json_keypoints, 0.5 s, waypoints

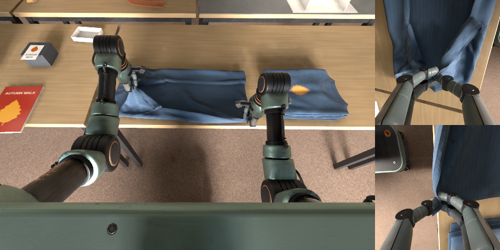R 504 -253 848, 10 0 -99, 99 0 10, 0, tips 0 -4 142, 12 7 145, -12 7 145. L 644 237 897, 24 0 -97, -97 4 -24, 0, tips 0 4 141, 12 -6 144, -12 -7 145. Base. Head 0 60. Camera 120 0 1471, 50 0 -87, 0 -100 0
{"right": {"points": [492.1, -253.0, 967.0, 494.2, -253.1, 846.6, 514.1, -253.1, 848.6], "thumb": [0.0, -4.4, 142.0], "index": [11.5, 7.4, 144.6], "middle": [-11.5, 7.3, 144.6]}, "left": {"points": [615.1, 236.7, 1013.7, 634.8, 237.4, 894.9, 654.1, 236.6, 899.8], "thumb": [0.0, 3.5, 141.4], "index": [11.5, -6.1, 144.0], "middle": [-11.5, -7.4, 145.1]}, "base": [0.0, 0.0, 0.000], "head": [0.000, 1.050]}

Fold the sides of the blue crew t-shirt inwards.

{"right": {"points": [491.4, -252.9, 967.1, 493.7, -253.1, 846.7, 513.6, -253.1, 848.7], "thumb": [0.0, 13.3, 131.6], "index": [11.5, -8.4, 136.9], "middle": [-11.5, -8.4, 136.6]}, "left": {"points": [614.4, 236.8, 1014.0, 634.0, 237.4, 895.2, 653.4, 236.7, 900.1], "thumb": [0.0, -13.0, 131.4], "index": [11.5, 7.7, 136.9], "middle": [-11.5, 9.5, 136.5]}, "base": [50.6, 0.0, 0.000], "head": [0.000, 1.049]}
